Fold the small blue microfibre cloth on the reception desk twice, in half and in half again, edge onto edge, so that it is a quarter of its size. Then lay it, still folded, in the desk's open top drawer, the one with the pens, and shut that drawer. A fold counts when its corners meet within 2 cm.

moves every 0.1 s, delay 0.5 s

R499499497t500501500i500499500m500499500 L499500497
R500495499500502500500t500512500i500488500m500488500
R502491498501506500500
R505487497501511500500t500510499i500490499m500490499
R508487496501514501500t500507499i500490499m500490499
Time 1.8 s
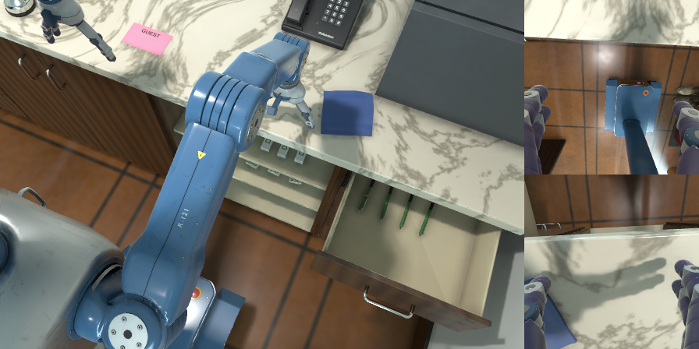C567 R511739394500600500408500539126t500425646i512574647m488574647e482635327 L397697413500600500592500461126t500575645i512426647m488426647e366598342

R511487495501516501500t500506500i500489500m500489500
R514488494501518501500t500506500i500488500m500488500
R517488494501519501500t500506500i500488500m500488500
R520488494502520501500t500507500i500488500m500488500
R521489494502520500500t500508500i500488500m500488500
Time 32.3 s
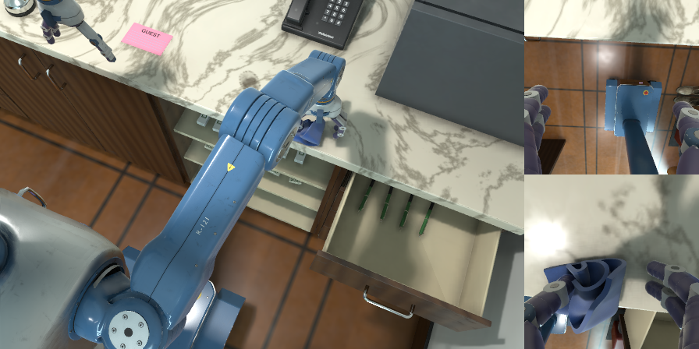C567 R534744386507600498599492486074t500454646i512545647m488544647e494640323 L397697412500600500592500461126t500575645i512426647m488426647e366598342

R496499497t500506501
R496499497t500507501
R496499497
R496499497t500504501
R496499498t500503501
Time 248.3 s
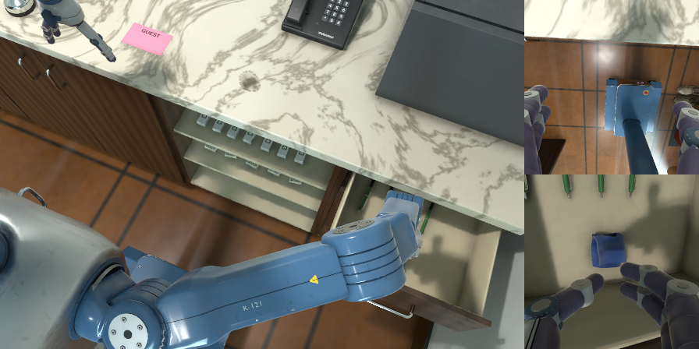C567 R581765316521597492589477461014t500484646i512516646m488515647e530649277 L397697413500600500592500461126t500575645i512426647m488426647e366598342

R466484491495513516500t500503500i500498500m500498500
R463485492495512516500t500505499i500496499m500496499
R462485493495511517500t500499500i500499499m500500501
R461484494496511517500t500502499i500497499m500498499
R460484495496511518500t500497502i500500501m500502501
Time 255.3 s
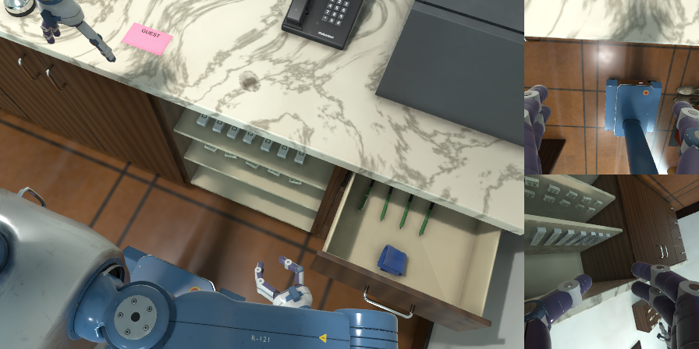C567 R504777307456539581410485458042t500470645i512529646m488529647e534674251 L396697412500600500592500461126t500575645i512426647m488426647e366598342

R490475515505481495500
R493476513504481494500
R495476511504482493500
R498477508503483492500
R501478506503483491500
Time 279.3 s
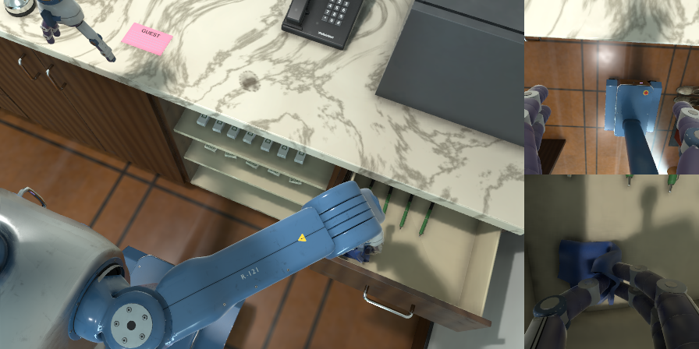C567 R567789322522597494593477473001t500490646i512509647m488508648e525659295 L396697412500600500592500461126t500575645i512426647m488426647e366598342

R512501490501503503500
R512502491501503503500
R512502491501503503500
R511502492501503502500
R511501491501502502500
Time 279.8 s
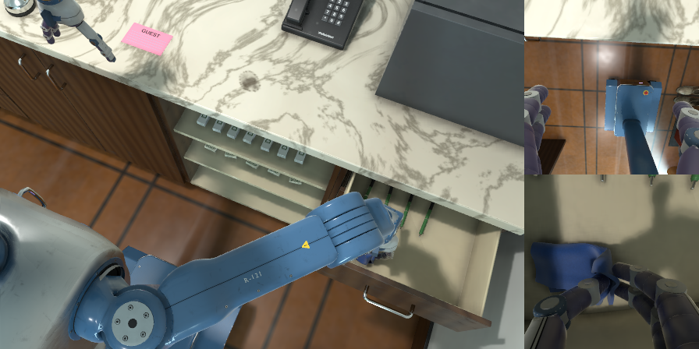C567 R575790319516599495593483468001t500490646i512508647m488508648e527663292 L396697412500600500592500461126t500575645i512426647m488426647e366598342

R510501491501502501500
R510500491501502501500
R509500491500502501500
R509500491500502501500
R507499492
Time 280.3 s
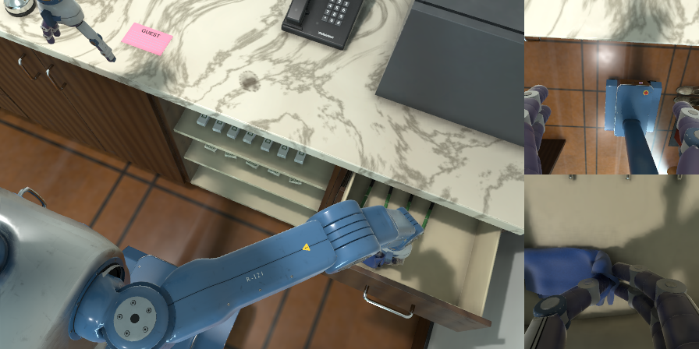C567 R582793316510599497592489463001t500490646i512508647m488508648e527671291 L396697412500600500592500461126t500575645i512426647m488426647e366598342

R503498494500501500500
hold
hold
hold
R497495495
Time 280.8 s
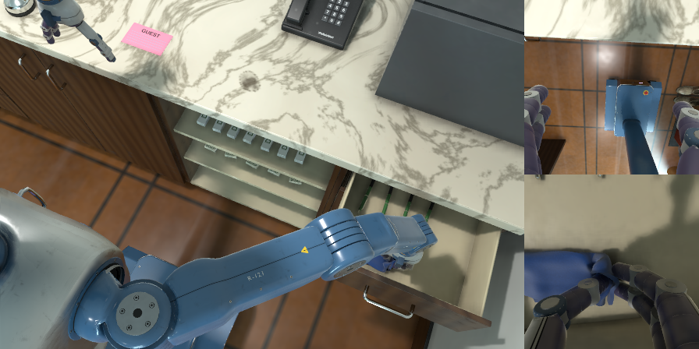C567 R587795314507600497592493461001t500490646i512508647m488508648e527679290 L396697412500600500592500461126t500575645i512426647m488426647e366598342

hold
R496493495
R495487497499500498500
R493483499499501496500
R491482500498501496500
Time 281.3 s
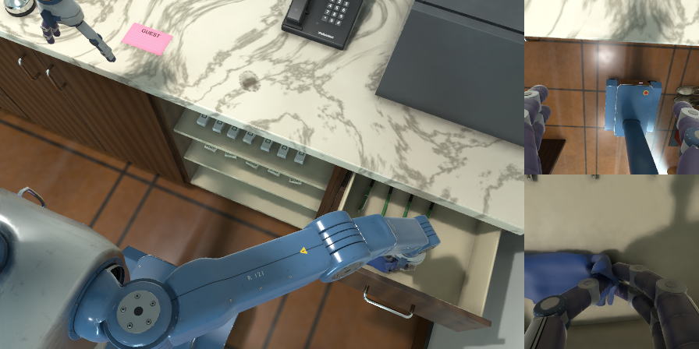C567 R589795314507600498592493460001t500490646i512508647m488508648e526682290 L396697413500600500592500461126t500575645i512426647m488426647e366598342

R489484501498501496500
R487486502497502496500
R486489503497502495500
R485492503497502495500
R485495502497502495500
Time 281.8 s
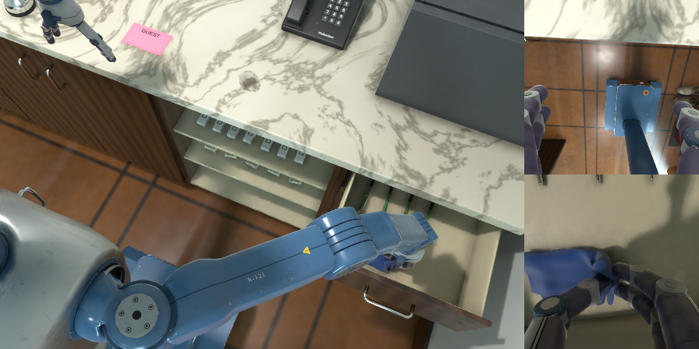C567 R587791314510599497591490460001t500490646i512508647m488508648e527676290 L397697413500600500592500461126t500575645i512426647m488426647e366598342

R484496501497502495500
R488497500
R493497498
hold
hold
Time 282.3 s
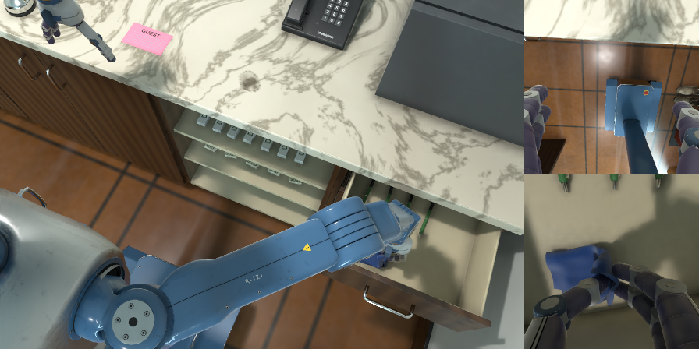C567 R581787318517598493589482459001t500490646i512508647m488508648e528665291 L396697413500600500592500461126t500575645i512426647m488426647e366598342

R498496495
R495497496499501499500
R491499498499501498500
R488501500499501497500
R487501501499501497500
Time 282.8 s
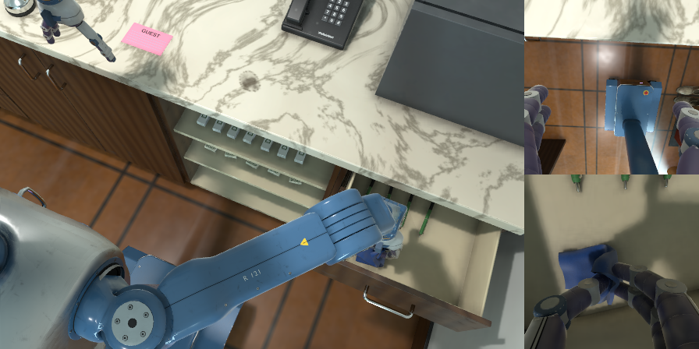C567 R578787319520598491588478458001t500490646i512508647m488508648e526663293 L396697413500600500592500461126t500575645i512426647m488426647e366598342

R487502500498501497500
R489503498498501497500
R491505498499500497500
R492505498499500497500
R493503497
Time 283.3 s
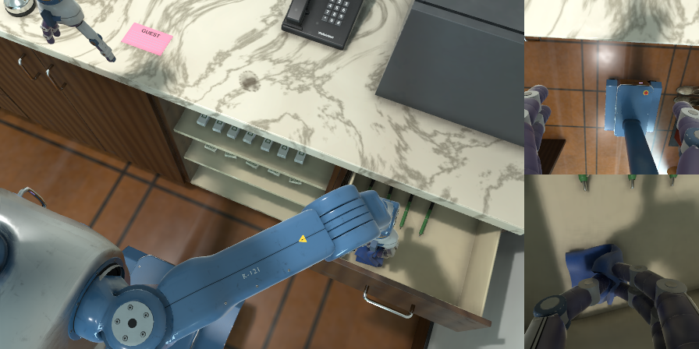C567 R575788321522597490587476458001t500490646i512508647m488508648e526663295 L396697412500600500592500461126t500575645i512426647m488426647e366598342

hold
hold
hold
hold
hold
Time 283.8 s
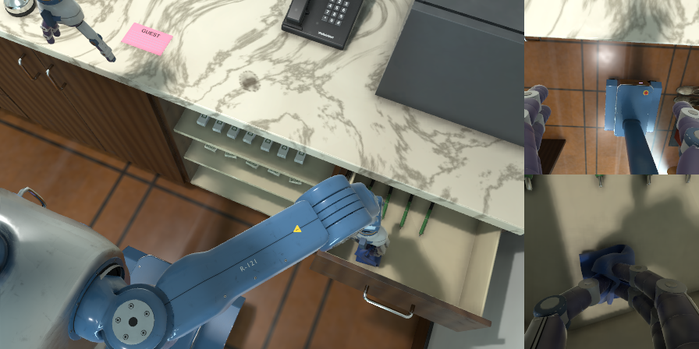C567 R571792322526596488586471458001t500490646i512508647m488508648e523665299 L396697412500600500592500461126t500575645i512426647m488426647e366598342

R498495496
hold
R498496495
hold
hold
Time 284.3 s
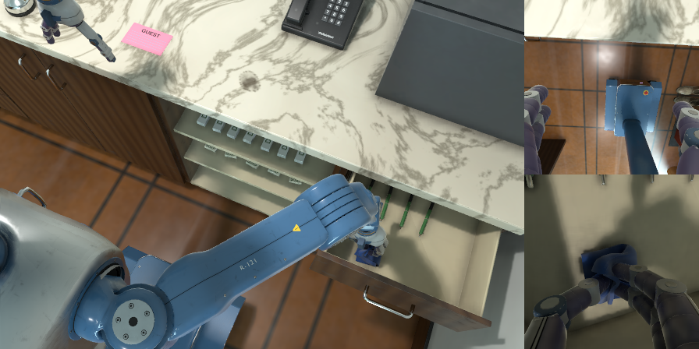C567 R571793322526596488586471458001t500490646i512508647m488508648e523665300 L396697412500600500592500461126t500575645i512426647m488426647e366598342

R496495496500501500500
R495494496501501502500
R495496496501500502500
R495498495
hold
